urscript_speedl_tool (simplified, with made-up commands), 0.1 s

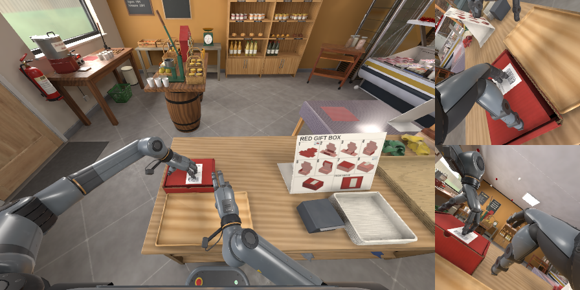R 2 541 283, -13 64 76, -10 -77 63, 96, tips 17 -13 122, 29 106 123, 6 107 125, -13 40 67. L -173 606 392, -14 98 12, -99 -14 -4, 96, tips 17 13 122, 29 -106 123, 6 -107 124, -18 -107 121. Base. Head 0 46. Camera 1522, 0 72 70, 100 0 0

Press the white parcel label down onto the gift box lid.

right: speedl(in_tool([0.000, 0.000, 0.000, 0.00, 0.00, 0.00]), a=5)
right: rq_move(0)
right: set_thumb([0.000, 0.000, 0.000])
right: set_index([0.000, 0.000, 0.000])
right: set_middle([0.000, 0.000, 0.000])
right: set_ring([0.000, 0.000, 0.000])
left: speedl(in_tool([0.001, -0.002, 0.008, 0.00, 0.00, 0.00]), a=5)
left: rq_move(0)
left: set_thumb([0.000, 0.000, 0.000])
left: set_index([0.000, 0.000, 0.000])
left: set_middle([0.000, 0.000, 0.000])
left: set_ring([0.000, 0.000, 0.000])
set_base([0.000, 0.000, 0.00])
set_head([0.00, 0.00])
